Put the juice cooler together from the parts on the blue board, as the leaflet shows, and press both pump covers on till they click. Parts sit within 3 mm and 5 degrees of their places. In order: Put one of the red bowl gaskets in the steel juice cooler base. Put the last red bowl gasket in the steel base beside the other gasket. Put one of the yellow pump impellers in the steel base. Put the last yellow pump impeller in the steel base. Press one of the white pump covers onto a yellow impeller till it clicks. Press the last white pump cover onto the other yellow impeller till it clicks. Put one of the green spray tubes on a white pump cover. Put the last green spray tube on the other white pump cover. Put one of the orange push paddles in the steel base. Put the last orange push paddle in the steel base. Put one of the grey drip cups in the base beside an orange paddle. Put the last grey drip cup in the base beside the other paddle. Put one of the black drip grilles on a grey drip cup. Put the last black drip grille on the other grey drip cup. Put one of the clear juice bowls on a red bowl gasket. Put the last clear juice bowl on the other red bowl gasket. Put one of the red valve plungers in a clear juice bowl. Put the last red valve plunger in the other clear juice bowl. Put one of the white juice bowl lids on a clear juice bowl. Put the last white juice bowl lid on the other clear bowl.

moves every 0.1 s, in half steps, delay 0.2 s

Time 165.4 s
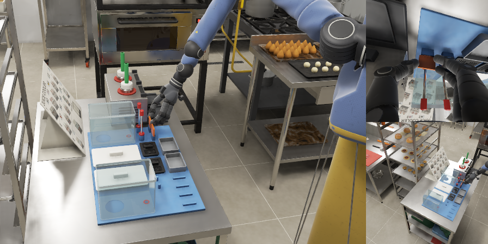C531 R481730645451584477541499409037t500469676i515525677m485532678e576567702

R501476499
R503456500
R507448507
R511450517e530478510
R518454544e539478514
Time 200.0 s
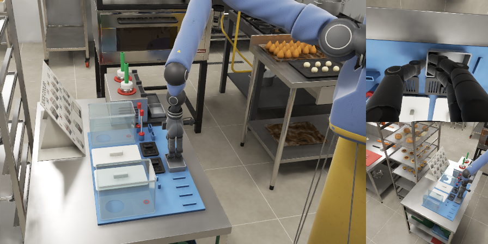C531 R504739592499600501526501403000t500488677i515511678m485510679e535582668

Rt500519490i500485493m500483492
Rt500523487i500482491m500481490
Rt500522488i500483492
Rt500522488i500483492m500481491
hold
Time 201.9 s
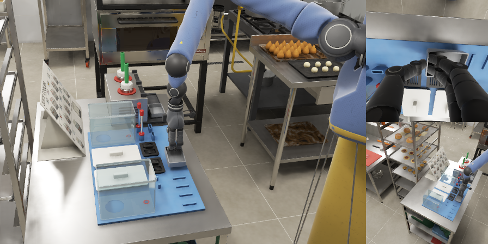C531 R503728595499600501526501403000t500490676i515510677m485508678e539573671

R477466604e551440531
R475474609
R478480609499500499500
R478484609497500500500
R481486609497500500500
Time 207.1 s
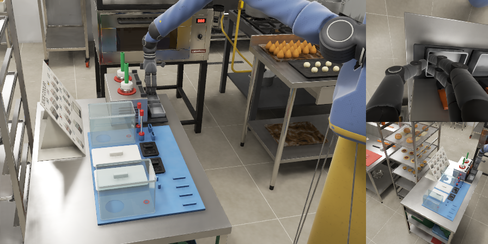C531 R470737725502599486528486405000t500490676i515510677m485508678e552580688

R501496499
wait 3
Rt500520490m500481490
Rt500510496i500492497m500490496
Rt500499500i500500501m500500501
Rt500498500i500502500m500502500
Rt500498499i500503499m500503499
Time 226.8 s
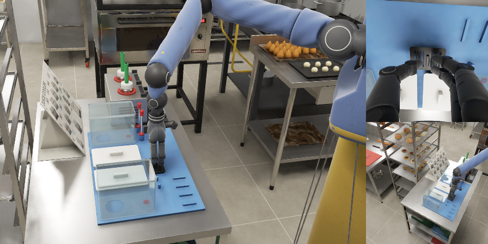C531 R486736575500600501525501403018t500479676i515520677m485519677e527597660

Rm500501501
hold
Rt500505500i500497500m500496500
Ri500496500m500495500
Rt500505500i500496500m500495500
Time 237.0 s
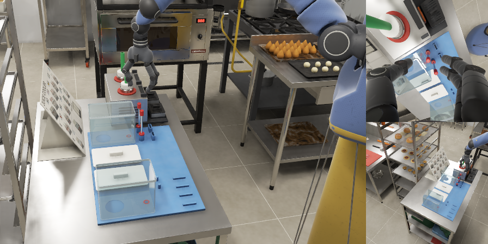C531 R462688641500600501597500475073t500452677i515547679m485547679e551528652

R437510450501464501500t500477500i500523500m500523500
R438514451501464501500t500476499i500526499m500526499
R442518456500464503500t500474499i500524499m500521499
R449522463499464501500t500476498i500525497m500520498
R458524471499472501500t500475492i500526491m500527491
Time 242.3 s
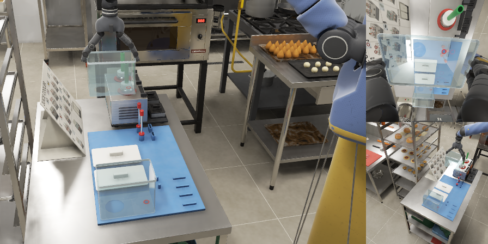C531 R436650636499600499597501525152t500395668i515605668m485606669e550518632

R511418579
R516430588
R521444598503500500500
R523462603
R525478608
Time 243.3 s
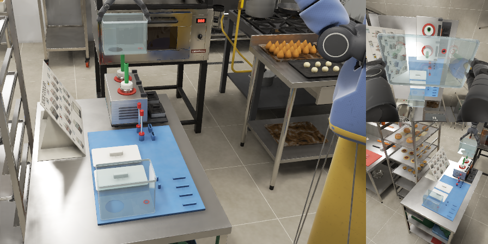C531 R445631688499600499597501526152t500395668i515605668m485606669e559515645

R519538577
R512544550
R508558523
R504570504
R503578497
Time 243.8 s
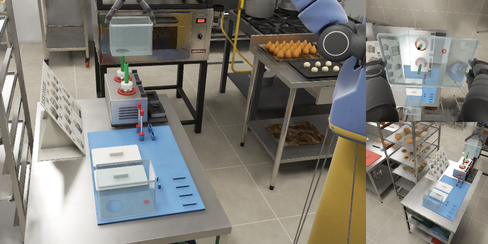C531 R449643706499600499597501526152t500395668i515605668m485606669e558523654

R503580497
R504564499
R504542499501500501500
R504514499
hold
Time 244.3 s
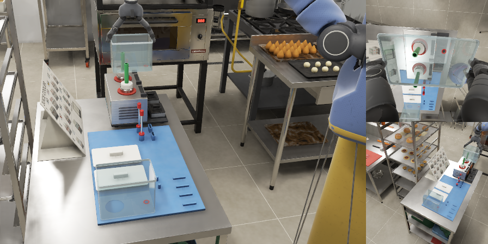C531 R449663706499600500597501525152t500395668i515605668m485606669e554531659

hold
hold
hold
R500500500
R501502499
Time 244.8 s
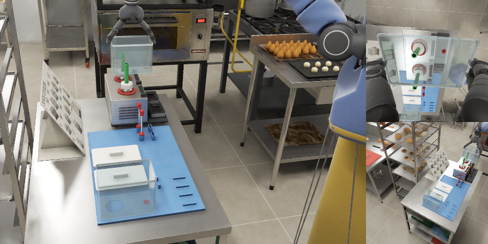C531 R449663706499600500597501525152t500395668i515605668m485606669e554531659

R503502500
R503502500
R504504499
R504504499
R503504500
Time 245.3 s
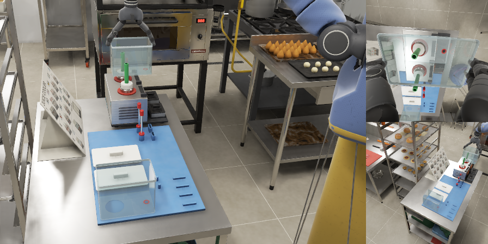C531 R448666706499600500597501525152t500395668i515605668m485606669e553532659

R503504500
R504504499
R504504499t500523510m500478509
R503504500
R503502500
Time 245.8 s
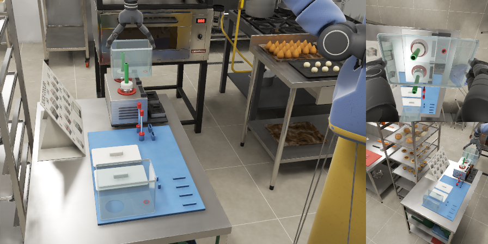C531 R449669706499600500597501525152t500395668i515605669m485605669e552533660

R503502500
R506500500
R504500501
R503498500
R503500500
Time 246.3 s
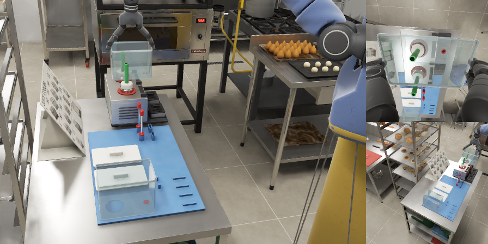C531 R449670706499600500597501525152t500394668i515605669m485605669e552534660

R504502499
R504504499
R503504500
R503502500
R503502500
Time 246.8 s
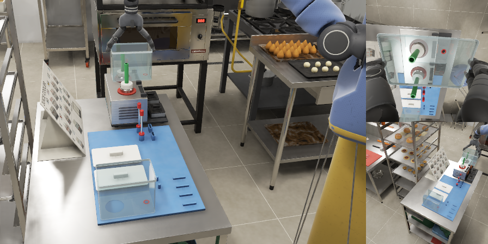C531 R449673706499600500597501525152t500394668i515605669m485605669e551536661

R504502499
R504502499
hold
hold
hold
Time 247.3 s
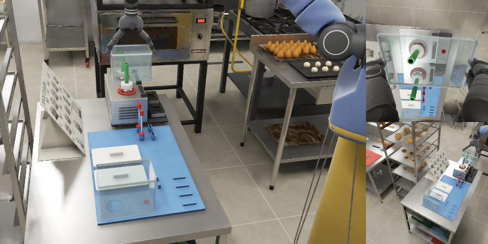C531 R449674706499600500597501525152t500394668i515605669m485605669e551537661

R503494500
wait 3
R504496499t500522510i500484507m500482508
R503496500t500510505i500493503m500492504
Rt500499500i500501500m500501500
Rt500498499i500502499m500502499
Rt500498498i500503498m500502498
Rt500497497i500503497m500503497
Rt500490491i500510493m500510493
Rt500490491i500510494m500511494
Rm500508495
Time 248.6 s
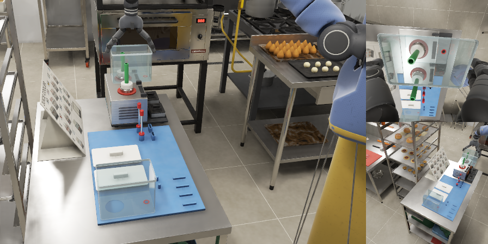C531 R449674706499600500597501525152t500388663i515611665m485611665e551537661

Ri500503498
hold
R504482499
R504460499
R504442487
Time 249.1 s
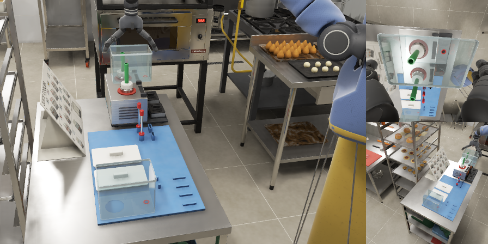C531 R449674706499600500597501525152t500381657i515618660m485618660e551536661

R507438468
R509446438
R512464410
R512482393
R512494390
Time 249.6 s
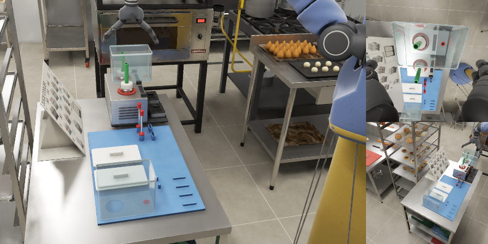C531 R450660693499600501597501525152t500381656i515618660m485618660e556525654

R512500390497500500500
R513502391
R515506393
R516508391
R515510390499500499500
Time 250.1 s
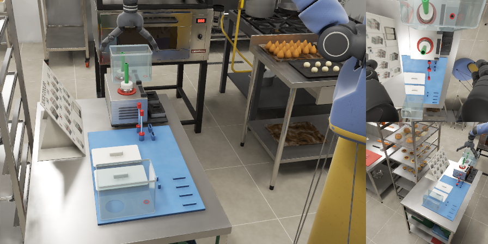C531 R452661663498600500597501525152t500381656i515618660m485618660e558518647

R513510391
R513512391
R515514393
R515516393
R515516393
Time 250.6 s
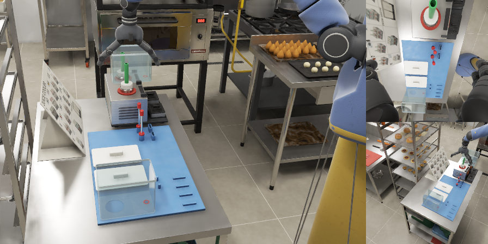C531 R455665633499600500597501525152t500381656i515618660m485618660e555516640

R515516393
R516518391
R515518393
R513518394497500500500
R513518391
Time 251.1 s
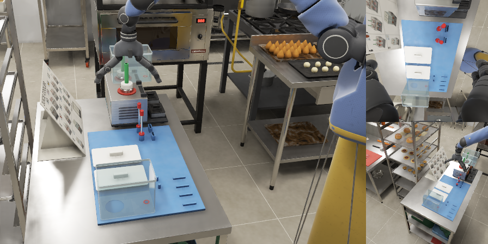C531 R457671603499600500597501525152t500381656i515618660m485618660e549518632

R515518393
R515518393
R515516393e464526446
R515516393e465524442
R515516393
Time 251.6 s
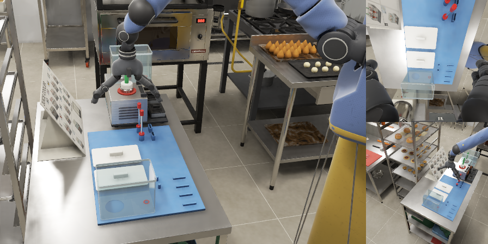C531 R460677574499600500597501525152t500381656i515618660m485618660e541523621

R515516393
R513518394
R513520394
R515522395
R513526397e472534423
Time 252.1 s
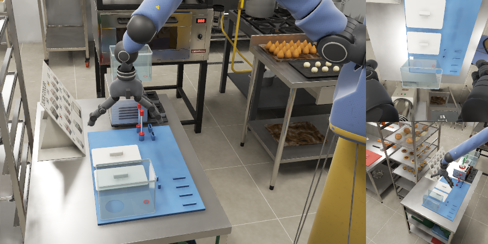C531 R462683544499600500597500525152t500381656i515618660m485618660e534528604

R515534398e472538421
R513546411e471546428
R509556429e471552439
R506556458e473550459
R504544484e479542481
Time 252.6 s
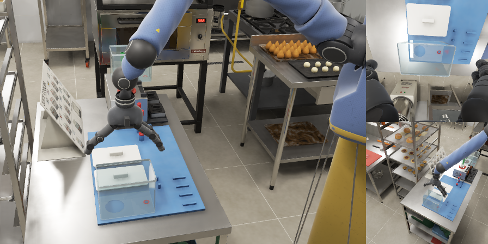C531 R465695519500600500597500525152t500381656i515618660m485618660e527537583

R504524501e484528496
R504506504e490518499
Re494512497
hold
Rt500502502i500498501m500498501
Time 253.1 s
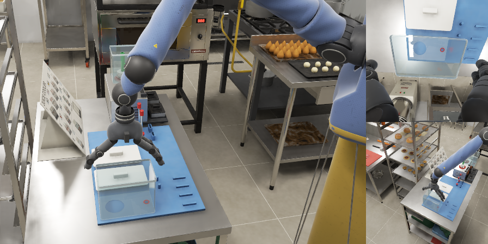C531 R465702517499600499597501525152t500381656i515618660m485618660e525541581

R503506500t500503502
R506518503t500502502
R504528504
R504532504
R504528501
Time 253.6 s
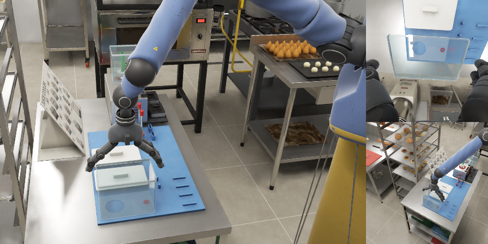C531 R465706517499600499597501525152t500383659i515616662m485616661e524544580

R504522501
R503512500
R503502500497500500500
hold
Rt500503502i500498501m500498501
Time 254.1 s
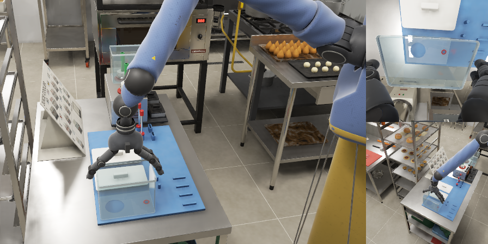C531 R465712517500600499597501525152t500383659i515616662m485616661e522547580

Rt500511509i500489507m500489507
Rt500513510i500487509m500487509
Rt500512509i500489508m500489508
Rt500499499i500498501m500498501
Rt500505503i500496502m500496502
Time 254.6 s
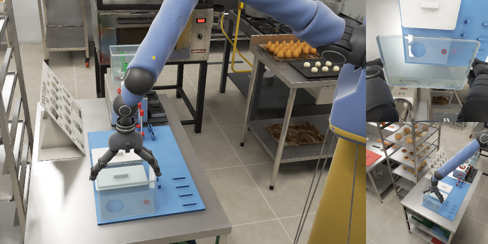C531 R465712517500600498597501525152t500392667i515607668m485607668e522547580

Rt500514507i500489505m500489505
Rt500524511i500483508m500483508
Ri500483508m500483508
Rt500523510i500483508m500483508
Rt500522510
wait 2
R504478501
R504454504
R503430520
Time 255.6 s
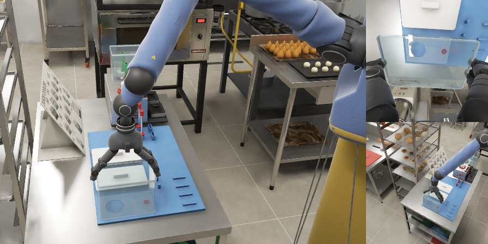C531 R465711517500600498597501525152t500394667i515605669m485605668e522547581

R503418542
R501420566
R499430582e521464555
R495438592e522466557
R494442593
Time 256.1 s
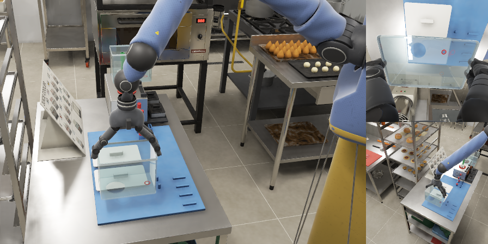C531 R465693530499600498597501525152t500394667i515605669m485605669e529534596

R495446595
R497448596
R498448598
R496446599
R498446598e529474541
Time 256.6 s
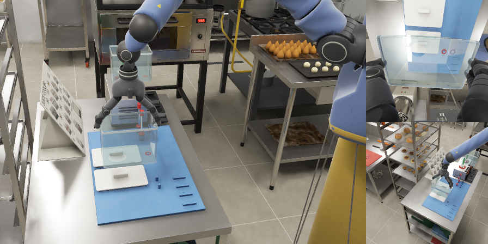C531 R463679556499600497597501525152t500394667i515605669m485605669e538525615

R497446596e531474534
R495444595e531476534
R497442593e531478531
R498442595e531478528
R497440596e531480526
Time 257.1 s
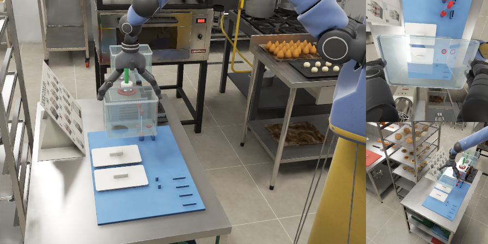C531 R462666582499600498597501525152t500394667i515605669m485605669e549516628

R497442593e528482523
R497442593e527482519
R497442593
R497442593
R498444595
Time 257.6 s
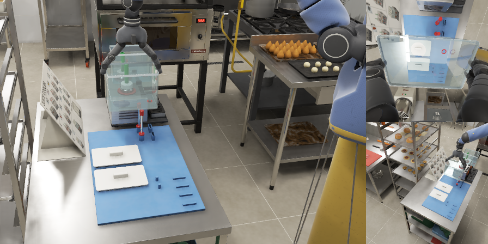C531 R461652607499600498597501525152t500394667i515605669m485605669e561509636

R498448598
R498452598
R496454599
R495458600
R495462603
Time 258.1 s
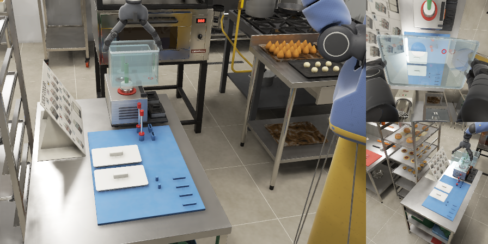C531 R459639634500600498597501525152t500394667i515605669m485605669e569505642

R496470605
R498476606
R496488605
R496502599
R498526575
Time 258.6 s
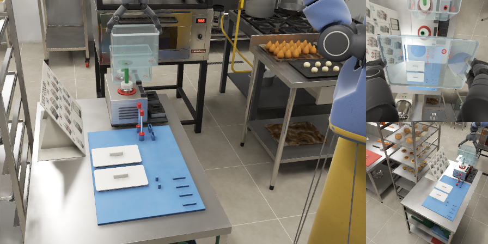C531 R458633662500600497597501525152t500394667i515605669m485605669e571506646

R501548547
R503566520
R503576503
R504580499
R504576499
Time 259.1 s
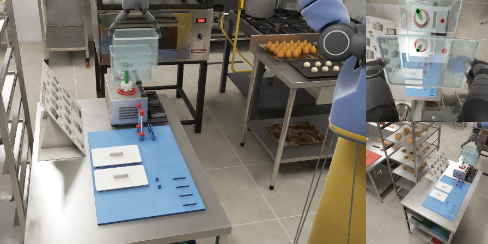C531 R457648674500600498597501525152t500394667i515605669m485605669e566514653

R504558499
R504538499
R504514499
hold
R506494500
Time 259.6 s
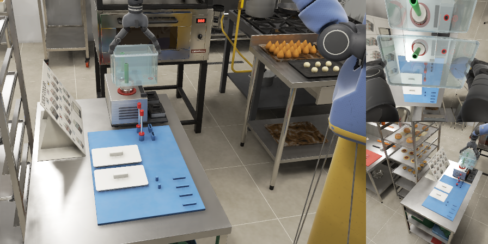C531 R457663674500600498597501525152t500394667i515605669m485605669e561520656

hold
hold
hold
R503496500
R504498499
R504500499
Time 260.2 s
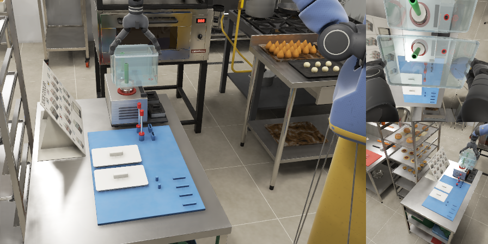C531 R457664674499600498597501525152t500394667i515605669m485605669e561521657

R503502500
R503502500
R503502500
R503504500
R504504501
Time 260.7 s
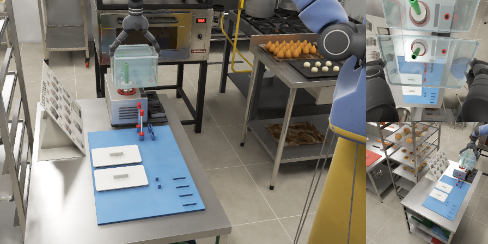C531 R457665673500600498597501525152t500394667i515605669m485605669e561522657

R504502501
R503502500
R503502500
R503502500
R504504499
